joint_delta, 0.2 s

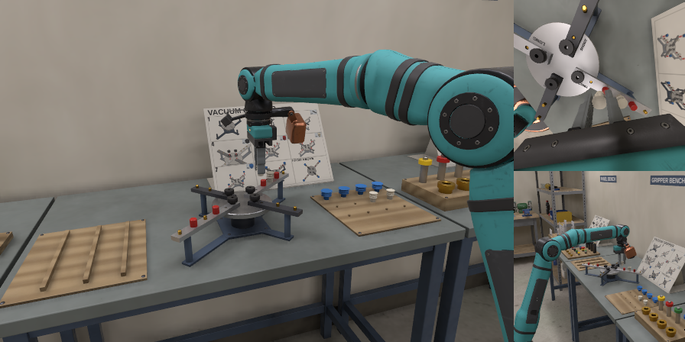R joints -11 17 76 0 87 112, 818 146 131, 0 -1 -100, 98 -19 0, 22. Camera -25 487 412, 89 -35 -30, -37 -93 -2

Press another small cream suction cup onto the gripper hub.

R451539440504519524478
